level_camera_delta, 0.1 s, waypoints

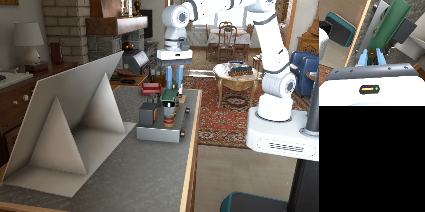R 51 243 877, 0 100 0, -93 0 -37, 25. Camera 1333, 0 34 94, 100 0 0

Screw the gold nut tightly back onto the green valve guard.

R500500501500501500492
